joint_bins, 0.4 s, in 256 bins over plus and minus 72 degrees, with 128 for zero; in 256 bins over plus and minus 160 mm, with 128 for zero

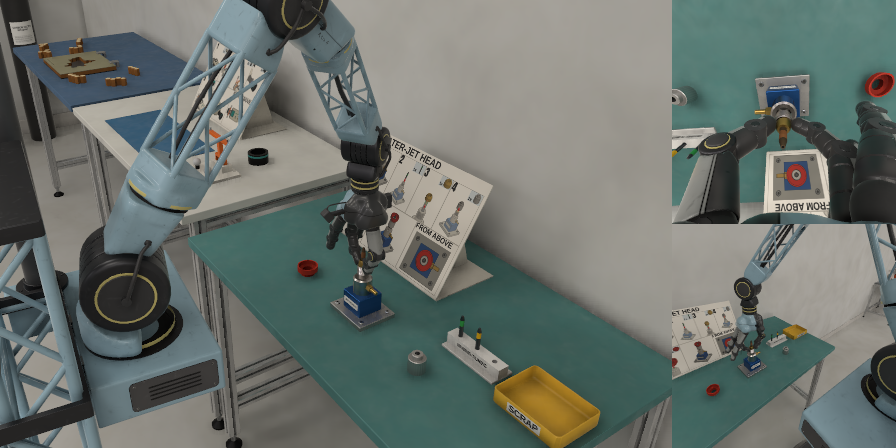R joints 9 29 31 121 -24 36 -51, 584 154 940, 0 0 -100, 1 100 0, 19, tips 0 -22 175, 30 101 174, 0 20 177, -30 102 174. Torso joints 506. Camera -50 -953 1734, 40 78 -48, 89 -46 0

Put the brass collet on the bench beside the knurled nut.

128 128 128 128 128 128 128 2 128 128 128 128 128 128 128 128 128 128 128 128 128
